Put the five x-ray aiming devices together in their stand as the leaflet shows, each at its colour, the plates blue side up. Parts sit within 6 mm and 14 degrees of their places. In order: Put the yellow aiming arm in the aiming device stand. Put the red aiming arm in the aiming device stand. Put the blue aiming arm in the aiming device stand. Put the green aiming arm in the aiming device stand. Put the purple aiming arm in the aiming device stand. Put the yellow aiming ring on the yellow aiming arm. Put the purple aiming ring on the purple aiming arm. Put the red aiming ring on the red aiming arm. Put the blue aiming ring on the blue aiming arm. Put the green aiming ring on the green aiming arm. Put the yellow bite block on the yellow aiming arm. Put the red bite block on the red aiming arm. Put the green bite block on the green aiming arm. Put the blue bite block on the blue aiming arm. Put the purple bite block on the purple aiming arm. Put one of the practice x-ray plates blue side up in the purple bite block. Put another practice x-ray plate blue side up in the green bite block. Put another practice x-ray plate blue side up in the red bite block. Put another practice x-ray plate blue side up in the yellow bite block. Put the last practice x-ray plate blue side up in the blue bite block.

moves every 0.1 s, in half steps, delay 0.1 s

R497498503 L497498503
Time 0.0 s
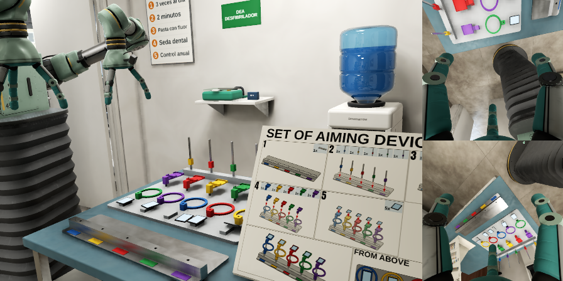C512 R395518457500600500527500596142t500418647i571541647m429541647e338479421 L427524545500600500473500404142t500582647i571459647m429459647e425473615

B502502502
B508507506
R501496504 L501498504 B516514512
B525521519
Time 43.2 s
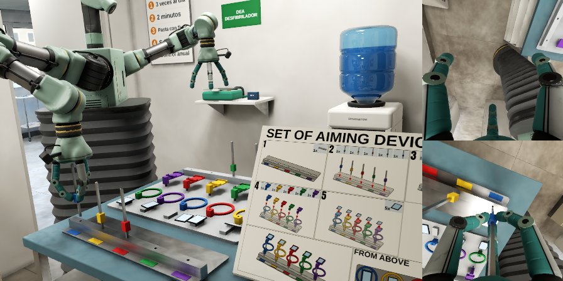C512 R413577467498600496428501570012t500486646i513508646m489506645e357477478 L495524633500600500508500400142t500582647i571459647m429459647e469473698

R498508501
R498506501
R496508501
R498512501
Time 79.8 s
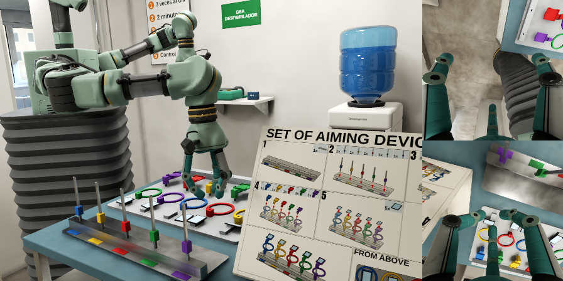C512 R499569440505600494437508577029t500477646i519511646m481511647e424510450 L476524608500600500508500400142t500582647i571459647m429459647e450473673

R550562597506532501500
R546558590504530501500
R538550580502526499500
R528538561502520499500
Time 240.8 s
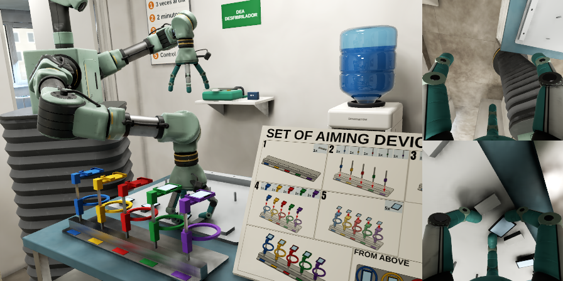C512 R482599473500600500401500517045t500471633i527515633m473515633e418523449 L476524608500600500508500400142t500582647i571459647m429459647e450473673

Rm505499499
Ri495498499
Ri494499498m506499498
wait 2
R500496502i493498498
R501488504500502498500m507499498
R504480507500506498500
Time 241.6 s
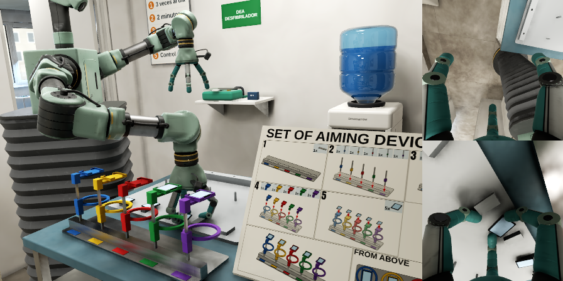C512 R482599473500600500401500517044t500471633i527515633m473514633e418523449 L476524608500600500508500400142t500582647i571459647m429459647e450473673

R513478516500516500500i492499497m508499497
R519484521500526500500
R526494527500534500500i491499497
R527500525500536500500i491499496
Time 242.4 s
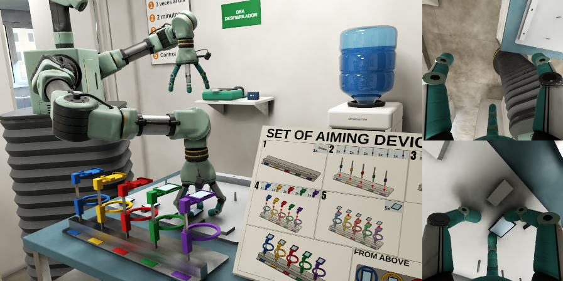C512 R488598478500600501409500541046t500469633i527515634m473515633e423526453 L476524608500600500508500400142t500582647i571459647m429459647e450473673

R500494502t500496503i497503501m502503502
R500490502t500497503i499503504m501504504
R500490500t500497503i500503505m499504505
R500488500t500499502i502502504m498502504
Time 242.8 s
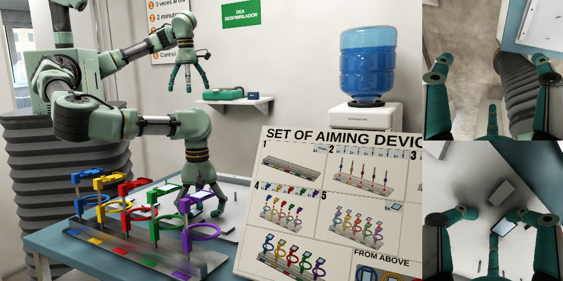C512 R489598478500600501409500541051t500465636i527519636m473519637e424526453 L476524608500600500508500400142t500582647i571459647m429459647e450473673

R500484500i503501504m497501504
R498482501i504500502m496500502
R498484501i504499500m497499500
Rm498498499
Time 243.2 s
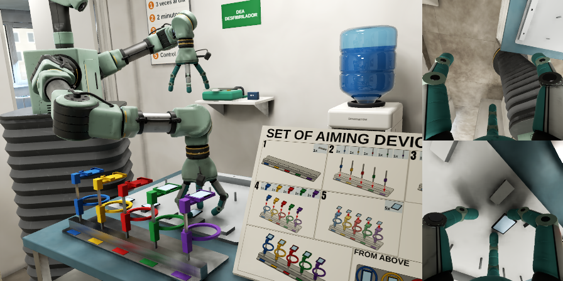C512 R489596478500600501409500541056t500464638i530520640m469520641e424525453 L476524608500600500508500400142t500582647i571459647m429459647e450473673

R498494501t500498501i502499499
Rm499499499
hold
R497496503498504500500t500502498i497498495m503498495
R494490509498526500500t500505494i496498494m504498494
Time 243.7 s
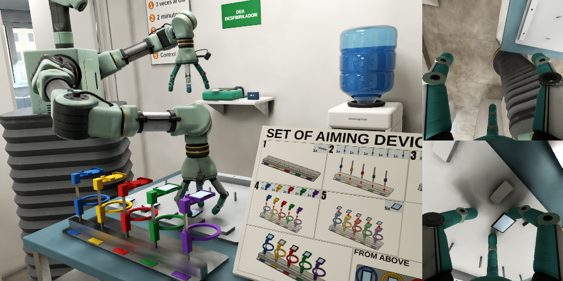C512 R489595478500600500409500542057t500463638i531518638m469518638e424525453 L476524608500600500508500400142t500582647i571459647m429459647e450473673

R488484514500548500500i496498495m504498495
R485478517500568500500i496498497m504498497
R483476518500574500500t500501499
R483476520500574500500
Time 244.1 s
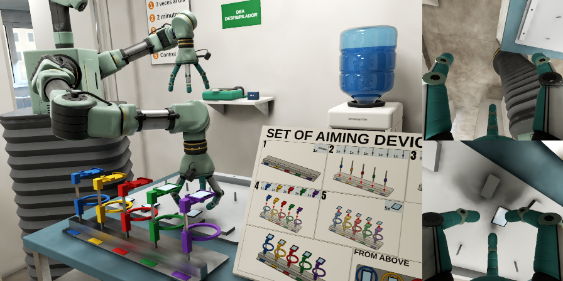C512 R488593480500600500424500565047t500468633i527516633m473516633e423525452 L476524608500600500508500400142t500582647i571459647m429459647e450473673

R485478519500570500500t500502500i499499500
R488486514500548500500t500500502i499499500m501499500
Rt500502500i496497498m504497498
Rt500499500i499500500m501500500
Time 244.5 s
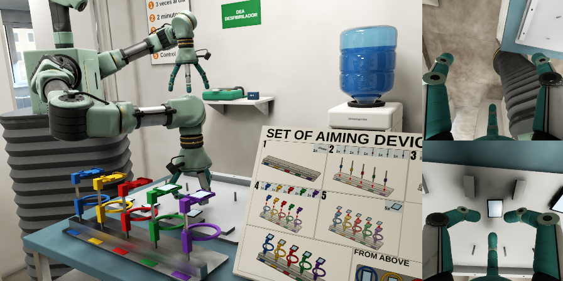C512 R485590483500600500454500589042t500469634i525514632m475514632e422525452 L476524608500600500508500400142t500582647i571459647m429459647e450473673

Rt500502498i497498499m503498499
R498496501500500500500t500502499i502501501m498501501
Rt500501500i499500500m501500500
Rt500501500i502501501m498501501
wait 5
R495516505500496500500
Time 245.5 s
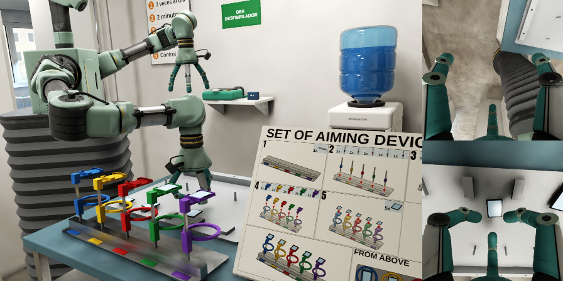C512 R485590483500600500454500589041t500471632i525514633m475514633e422525452 L476524608500600500508500400142t500582647i571459647m429459647e450473673

R492534508500492500500
R492546508
R495542505
R498526501
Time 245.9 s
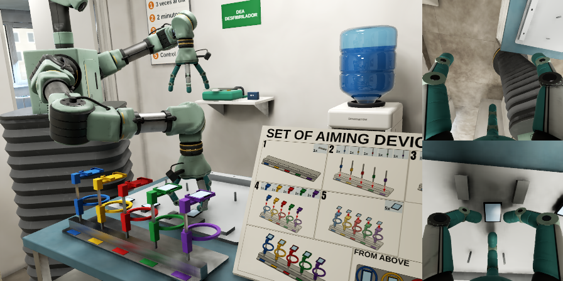C512 R485596483500600500451500587041t500471632i525514633m475514633e422527452 L476524608500600500508500400142t500582647i571459647m429459647e450473673

hold
hold
Rt500505500i496498500m504498500
Rt500506500
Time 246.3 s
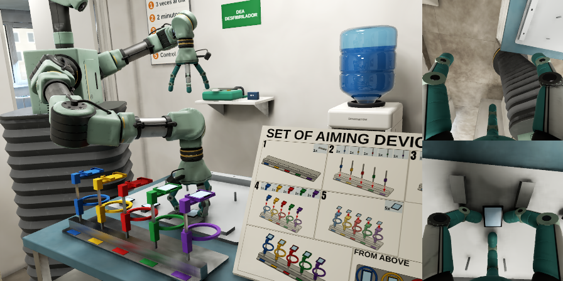C512 R485599483500600500451500587041t500471632i525514633m475514633e422529453 L476524608500600500508500400142t500582647i571459647m429459647e450473673

Ri496498500m504498500
Rt500501499i497498498m502499499
Rt500501498i496496497m502499498
Rt500503498i495496497m503498498
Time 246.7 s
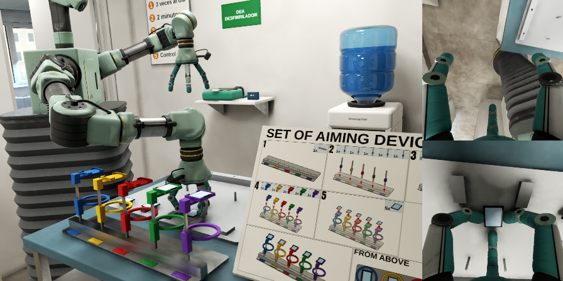C512 R485599483500600500451500587035t500474633i522514633m479512632e422529453 L476524608500600500508500400142t500582647i571459647m429459647e450473673

Ri496496498
hold
hold
R498476501
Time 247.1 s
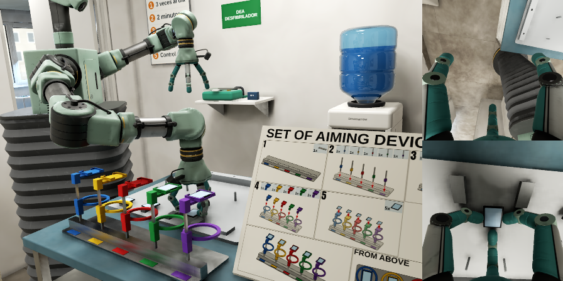C512 R485599483500600500451500587032t500474633i522514633m482510631e422529453 L476524608500600500508500400142t500582647i571459647m429459647e450473673

R496454501
R490420491
R477400478498502500500
R463392460498504501500i497494498
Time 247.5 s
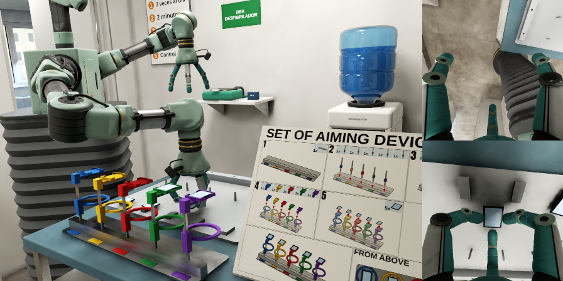C512 R484588482500600500451500587032t500474633i522514633m482510631e420524450 L476524608500600500508500400142t500582647i571459647m429459647e450473673

R448396446498506501500
R440402435497506503500
R435406430495508503500
R433408430495508503500
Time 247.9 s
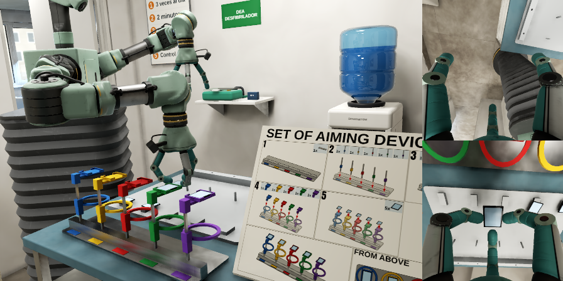C512 R476573473499600498454501589033t500474633i522514633m482510631e413515445 L476524608500600500508500400142t500582647i571459647m429459647e450473673

R434416428495508503500
R433432430497506503500
R438454433497506503500
R448478446
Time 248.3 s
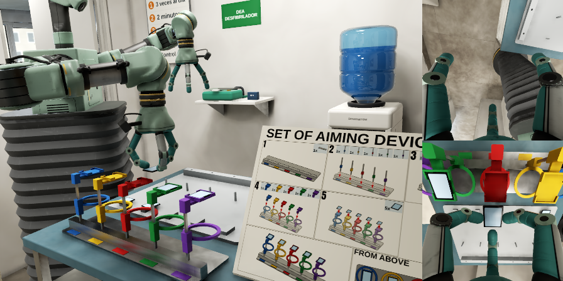C512 R463559458498600496458503591033t500474633i522514633m482510631e397504440 L476524608500600500508500400142t500582647i571459647m429459647e450473673

R462496462498504501500
R476504480
hold
hold
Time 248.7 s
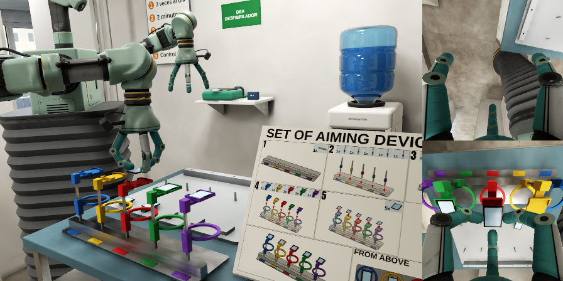C512 R458559453497600495460503592033t500474633i522514633m482510631e392501439 L476524608500600500508500400142t500582647i571459647m429459647e450473673

hold
hold
R498496501
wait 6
R498500501510498502500
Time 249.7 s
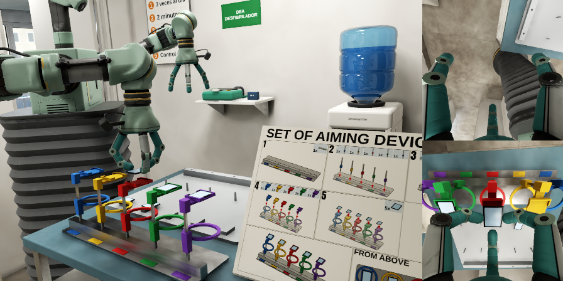C512 R458559453497600495460503592033t500474633i522514633m482510631e391501439 L476524608500600500508500400142t500582647i571459647m429459647e450473673

R498504500518496502500
R499508498526496504500
R498508500526496504500
R498510500519498505500
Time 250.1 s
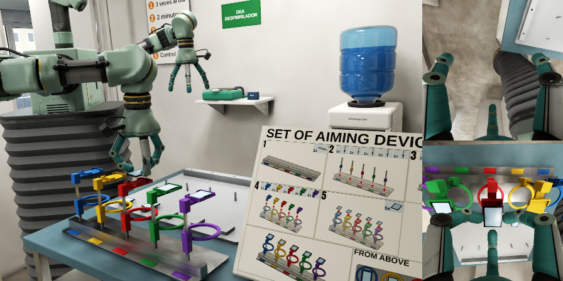C512 R458560453494600507458491590033t500474633i522514633m482510631e391501439 L476524608500600500508500400142t500582647i571459647m429459647e450473673

R498512501
R498512501
R495508503
R494504500
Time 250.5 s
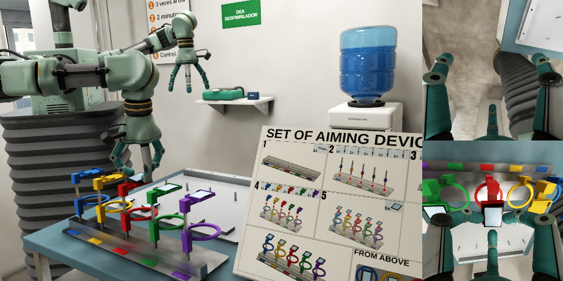C512 R458562453493599512458486590033t500474633i522514633m482510631e392502439 L476524608500600500508500400142t500582647i571459647m429459647e450473673

R494500499498500500500
R496500499491500504500
R500502502485500511500
R503502505485500511500
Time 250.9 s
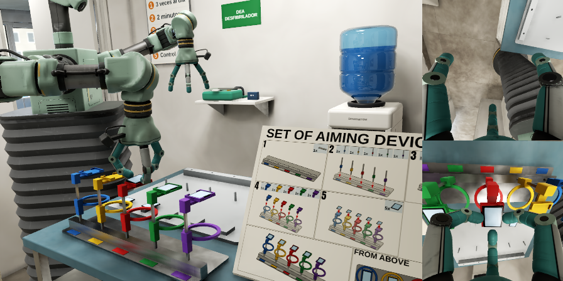C512 R458563452492599509458488590033t500474633i522514633m482510631e392502439 L476524608500600500508500400142t500582647i571459647m429459647e450473673

R503502503488500507500
R502500500486498497500
R496500501485498486500
R493500502485498484500
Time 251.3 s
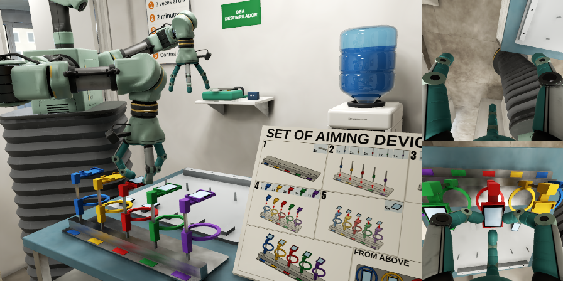C512 R459564452489599501458495591033t500474633i522514633m482510631e396504440 L476524608500600500508500400142t500582647i571459647m429459647e450473673

R492500506491500487500t500502499i498496498
R494500507496500493500t500501500i499499500
Rt500499500i501500500m499500500
R499498504t500498500i502501500m498501500
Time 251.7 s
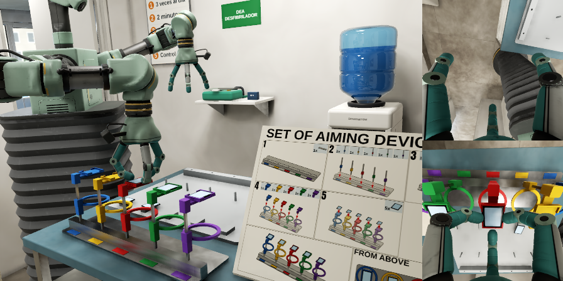C512 R458565453496600495457503590033t500474633i522514633m482510631e392502439 L475524608500600500508500400142t500582647i571459647m429459647e450473673

hold
Ri501500500m496502501
Rt500498500i501500500m495503502
Rt500499500
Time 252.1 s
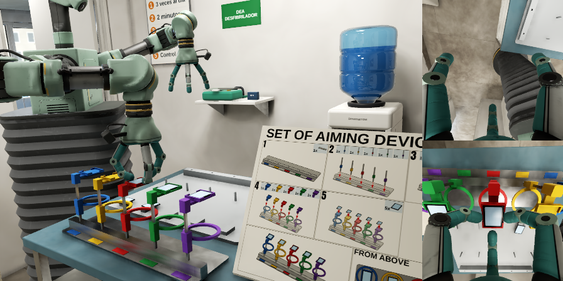C512 R458565453496600495457503590037t500472633i524514633m479512631e392502439 L476524608500600500508500400142t500582647i571459647m429459647e450473673

Rm497502501
R500496502i501500499
Rm499501500
hold
R497498503
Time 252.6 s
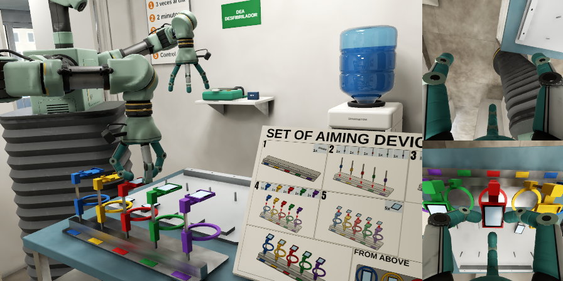C512 R459565453496600495457503590041t500471633i525514633m475514633e392502439 L476524608500600500508500400142t500582647i571459647m429459647e450473673

hold
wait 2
R497478505
R497464514
R493470544500506498500
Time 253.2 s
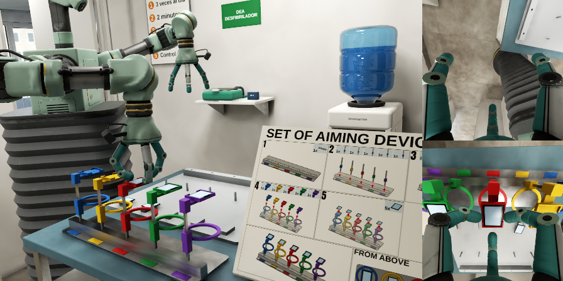C512 R458563453496600495457503590042t500471633i525514632m475514633e392502439 L476524608500600500508500400142t500582647i571459647m429459647e450473673

R489494576502512499500
R487522602503516497500
R487540610503518497500
R486550612505518497500
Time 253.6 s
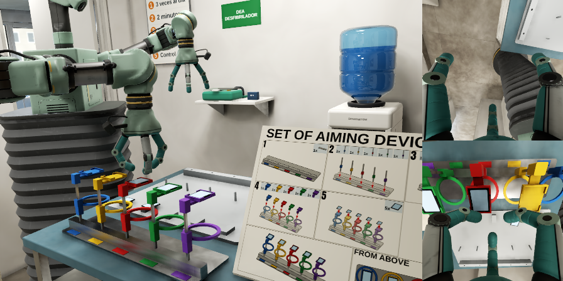C512 R457562463497600496462503593042t500471633i525514632m475514632e394503439 L476524608500600500508500400142t500582647i571459647m429459647e450473673

R485554612505518497500
R485558608505518497500
R485564601503518497500
R488570581503514497500e546542516
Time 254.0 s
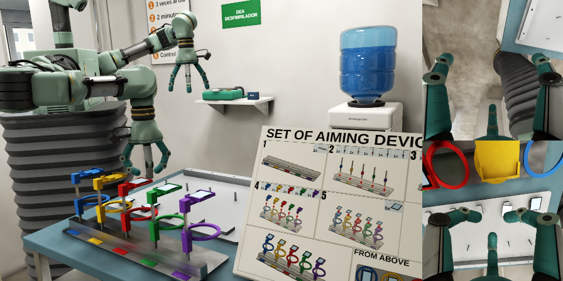C512 R456572483499600498473501596042t500471633i525514632m475514633e400508441 L476524608500600500508500400142t500582647i571459647m429459647e450473673

R491570562
R495560536
R495546519
R496526507
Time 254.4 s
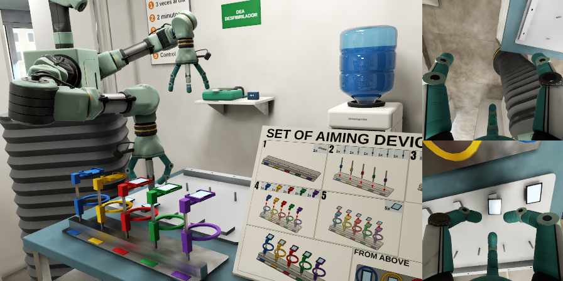C512 R454584494500600499479501598042t500471633i525514632m475514633e407515443 L476524608500600500508500400142t500582647i571459647m429459647e450473673

hold
hold
hold
hold
hold
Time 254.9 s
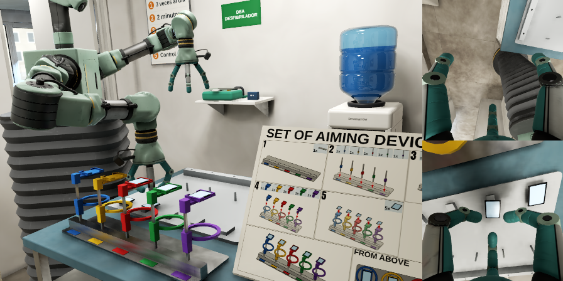C512 R454588495500600500479500598042t500471633i525514632m475514633e408517444 L476524608500600500508500400142t500582647i571459647m429459647e450473673

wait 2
R501516504
R502536507
R502546507
R501542504
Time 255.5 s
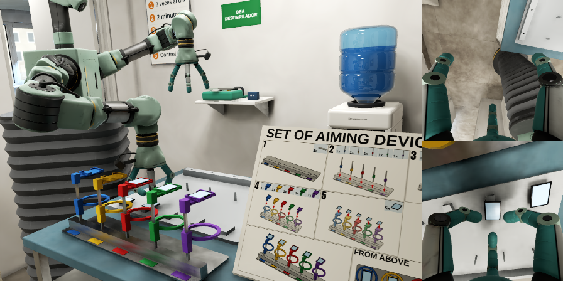C512 R455593496500600500479500598042t500471633i525514632m475514632e409519444 L476524608500600500508500400142t500582647i571459647m429459647e450473673

R498526501
hold
R498500501
Rt500505499i496498500m504498500
